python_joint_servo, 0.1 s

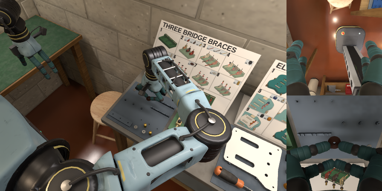R joints 83 38 -93 92 84 -83 -35, 504 -153 929, 0 0 -100, 1 100 0, 11, tips 19 -13 109, 19 14 109, -19 6 108, -19 -6 108. L joints -7 126 13 140 -62 66 -39, 318 250 1047, 0 0 -100, 0 -100 0, 112, tips 19 66 131, 19 -66 131, -19 -66 131, -19 66 131. Torso joints 729. Base. Camera 93 -344 1553, 51 29 -81, 52 -86 2
right.servo_j([1.452, 0.665, -1.617, 1.605, 1.469, -1.449, -0.614])
right.gripper.move(0.011)
right.move_thumb(0.019, -0.013, 0.109)
right.move_index(0.019, 0.014, 0.109)
right.move_middle(-0.019, 0.006, 0.108)
right.move_ring(-0.019, -0.006, 0.108)
left.servo_j([-0.117, 2.206, 0.227, 2.449, -1.082, 1.146, -0.687])
left.gripper.move(0.112)
left.move_thumb(0.019, 0.066, 0.131)
left.move_index(0.019, -0.066, 0.131)
left.move_middle(-0.019, -0.066, 0.131)
left.move_ring(-0.019, 0.066, 0.131)
torso.move(0.729)
base.move(0.000, 0.000, 0.000)

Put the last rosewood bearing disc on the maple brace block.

right.servo_j([1.492, 0.822, -1.581, 1.573, 1.515, -1.503, -0.808])
right.gripper.move(0.000)
right.move_thumb(0.019, -0.009, 0.107)
right.move_index(0.019, 0.008, 0.105)
right.move_middle(-0.019, 0.001, 0.105)
right.move_ring(-0.019, -0.001, 0.104)
left.servo_j([-0.116, 2.207, 0.228, 2.449, -1.080, 1.147, -0.687])
